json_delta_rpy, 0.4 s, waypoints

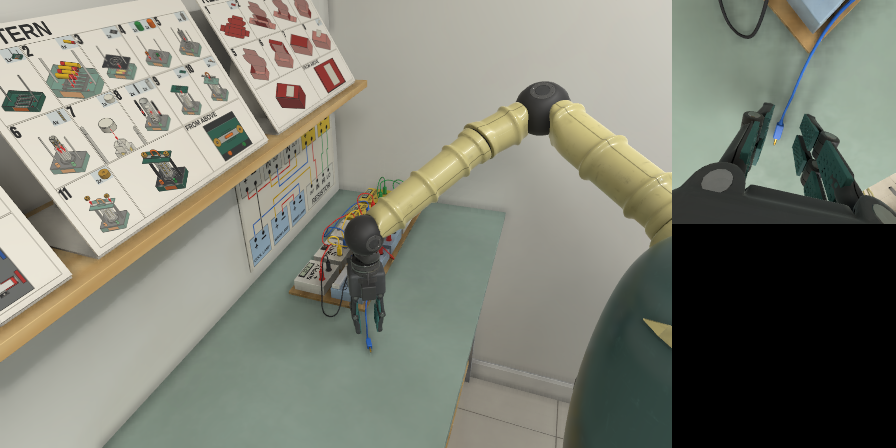R 661 50 876, -3 2 -100, -56 -83 0, 36. Base. Camera 14 616 1647, 69 -52 -51, -63 -77 -6

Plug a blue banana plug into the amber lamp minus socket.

{"arm": {"position": {"x": 0.3, "y": -0.3, "z": -12.4}, "rotation": {"roll": 0.6, "pitch": 0.7, "yaw": -0.1}}, "base": {"forward": 0.0, "left": 0.1, "turn_left": 0.0}}
